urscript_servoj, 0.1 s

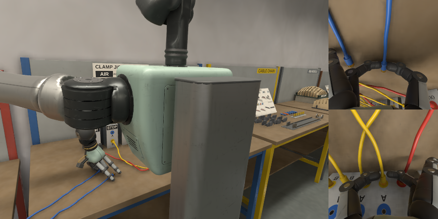R joints 99 33 -122 82 -58 3 48, 640 -250 38, 17 0 -99, -4 100 0, 12, tips 0 -15 128, 23 97 134, 0 14 130, -23 96 135. L joints 96 40 -124 118 -46 -9 10, 447 123 1, 8 -25 -96, 88 48 -5, 7, tips 0 15 128, 23 -101 130, 0 -10 130, -23 -102 130. Torso joints 761. Base. Camera -389 336 527, 80 -55 -25, -56 -83 4
servoj([1.7284, 0.5830, -2.1210, 1.4363, -1.0121, 0.0593, 0.8332]) # right
rq_move(231) # right
set_thumb([0.000, -0.015, 0.128]) # right
set_index([0.023, 0.097, 0.134]) # right
set_middle([0.000, 0.014, 0.130]) # right
set_ring([-0.023, 0.096, 0.135]) # right
servoj([1.6771, 0.6994, -2.1556, 2.0543, -0.7987, -0.1599, 0.1808]) # left
rq_move(242) # left
set_thumb([0.000, 0.015, 0.128]) # left
set_index([0.023, -0.101, 0.130]) # left
set_middle([0.000, -0.010, 0.130]) # left
set_ring([-0.023, -0.102, 0.130]) # left
set_torso([0.761])
set_base([0.000, 0.000, 0.0000])

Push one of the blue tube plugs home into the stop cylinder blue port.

servoj([1.7367, 0.5866, -2.1182, 1.4400, -1.0209, 0.0648, 0.8320]) # right
rq_move(221) # right
set_thumb([0.000, -0.019, 0.129]) # right
set_index([0.023, 0.100, 0.131]) # right
set_middle([0.000, 0.015, 0.130]) # right
set_ring([-0.023, 0.100, 0.131]) # right
servoj([1.6758, 0.6995, -2.1561, 2.0528, -0.7974, -0.1599, 0.1792]) # left
rq_move(255) # left
set_thumb([0.000, 0.000, 0.118]) # left
set_middle([0.000, 0.014, 0.112]) # left
set_ring([-0.023, -0.104, 0.128]) # left
set_base([0.000, 0.000, -0.0002])
